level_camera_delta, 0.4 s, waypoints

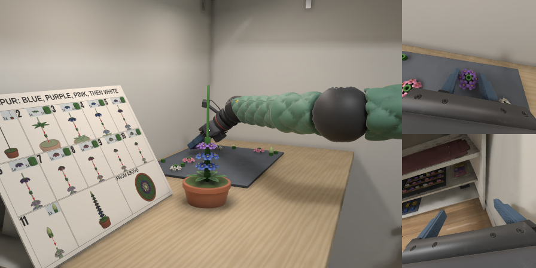R 703 517 1229, -74 54 40, 47 0 88, 110. L -16 280 1331, -67 64 37, 48 0 88, 45. Base. Camera 1082, 0 18 98, 100 -1 0

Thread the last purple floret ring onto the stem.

R500500500500500500500 L512431458500500500496 B500500500
